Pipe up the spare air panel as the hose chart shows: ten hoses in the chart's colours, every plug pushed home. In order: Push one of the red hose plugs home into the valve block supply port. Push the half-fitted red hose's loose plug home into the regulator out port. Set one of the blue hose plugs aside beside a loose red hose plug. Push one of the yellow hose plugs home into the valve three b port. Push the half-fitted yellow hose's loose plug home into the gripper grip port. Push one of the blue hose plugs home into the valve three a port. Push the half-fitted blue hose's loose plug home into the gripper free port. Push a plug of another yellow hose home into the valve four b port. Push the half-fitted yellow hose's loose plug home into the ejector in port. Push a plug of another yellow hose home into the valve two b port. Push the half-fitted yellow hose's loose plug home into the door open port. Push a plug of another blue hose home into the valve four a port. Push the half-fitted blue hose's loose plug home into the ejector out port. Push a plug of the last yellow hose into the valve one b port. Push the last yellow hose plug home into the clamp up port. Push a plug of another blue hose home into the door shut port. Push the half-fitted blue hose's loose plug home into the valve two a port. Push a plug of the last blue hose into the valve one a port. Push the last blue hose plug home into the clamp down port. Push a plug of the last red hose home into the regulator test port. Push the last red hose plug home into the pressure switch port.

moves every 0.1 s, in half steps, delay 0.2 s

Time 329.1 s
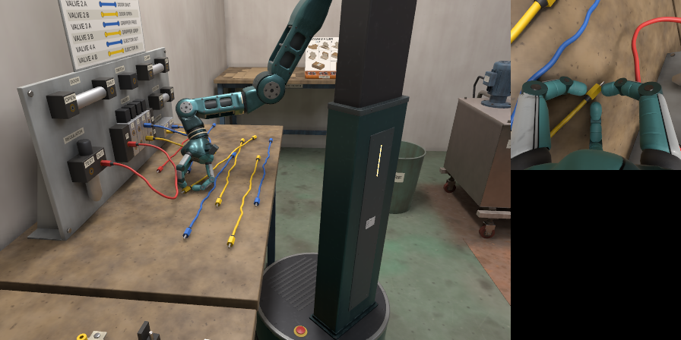C524 R447616481471575441406467504027t500476637i515509639m480512637e510552528

hold
Rt500503504i497498501m503498501
hold
Ri497498501
Ri497498501m501499501
Rt500499501i497498501m500500502
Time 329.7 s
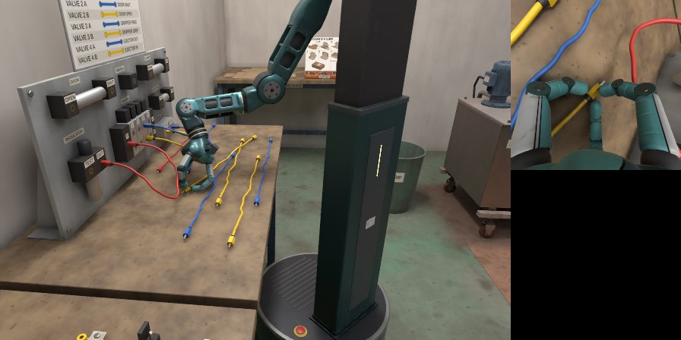C524 R447616481472575441405468504021t500479640i512507640m482510637e510552528

Ri497498501m500501502
R500510500i497498501m500501502
R500510500
Rt500500502i496498501m501500501
Rt500501502
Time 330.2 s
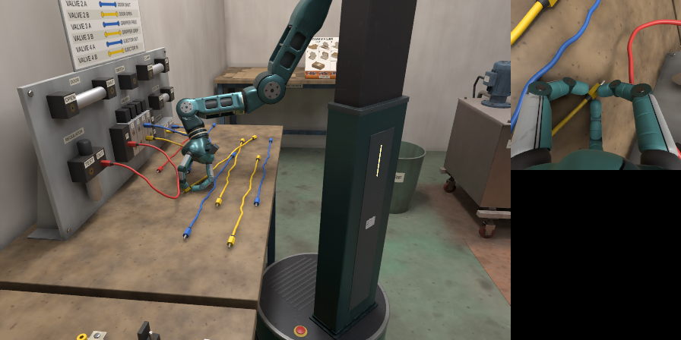C524 R447616481471575440406467504018t500479640i509505641m483510639e510552528

Rt500502502m502499500
Rt500502502
Rt500509495i494496495m506496497
Rt500513494m508495497
Rt500512494m508495497
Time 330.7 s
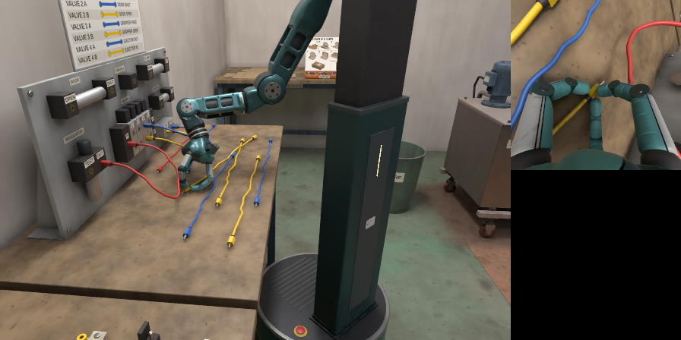C524 R447615481471574440406467504015t500481643i509505642m484509640e510552528

Rt500506495i492495494m505497496
Rt500509493i488493492m509495493
Rt500509492i487493491m510494491
Rt500510493
R501500503t500511492i487492492m511493491
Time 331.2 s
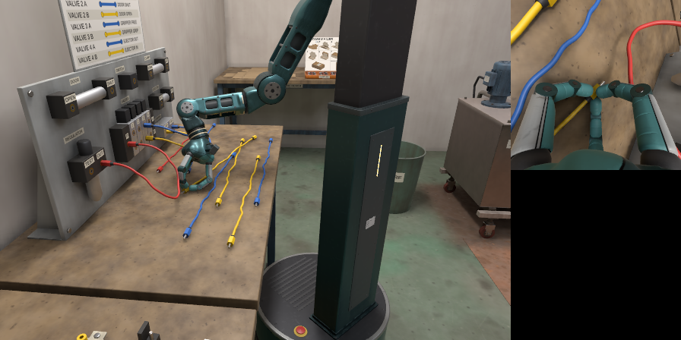C524 R447616481471575440406467504010t500486640i508505639m486508639e510552528

R501490503i487493492m512493491
R500480500
R500470500t500509493i493496496m510494492
R500470500i497498499
